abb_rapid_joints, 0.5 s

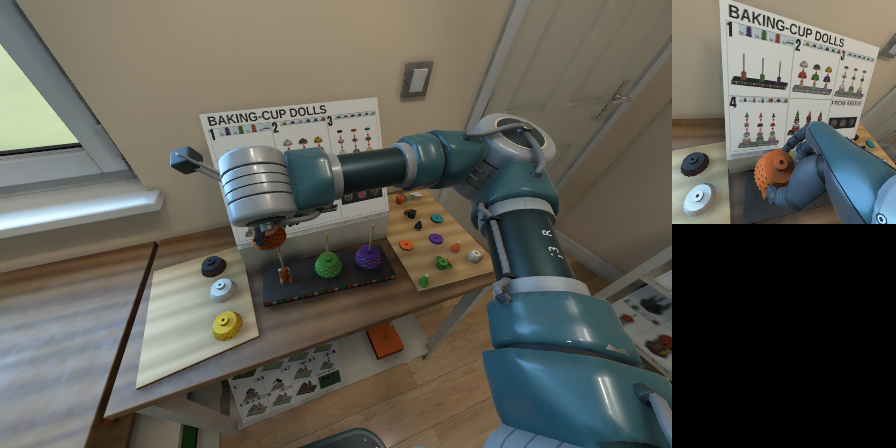R joints 104 29 -86 124 -115 98 -52, 478 27 967, 17 30 -94, 87 -49 0, 35, tips 15 12 124, 15 79 125, 6 45 66, -10 42 59, -21 40 54. Torso joints 556. Base. Head -14 43. Camera 133 -23 1282, 71 -18 -69, -25 -97 0
MoveAbsJ [103.9,28.7,-86.3,123.9,-115.3,98.2,-51.9], vmax, fine, tool0;
g_MoveTo 34.5;
Set_thumb [15.1,12.3,124.1];
Set_index [15.0,78.9,125.2];
Set_middle [6.4,44.6,66.1];
Set_ring [-9.6,41.6,59.1];
Set_little [-21.5,40.5,53.8];
Set_torso [555.6];
Set_base [0.0,0.0,0.0];
Set_head [-14.4,43.1];

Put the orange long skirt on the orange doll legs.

MoveAbsJ [100.8,31.0,-89.2,126.6,-119.6,96.6,-50.8], vmax, fine, tool0;
g_MoveTo 19.2;
Set_thumb [14.1,18.3,124.1];
Set_index [15.2,73.3,124.7];
Set_middle [6.5,44.6,66.1];
Set_ring [-9.7,41.3,59.3];
Set_little [-21.0,40.2,54.0];
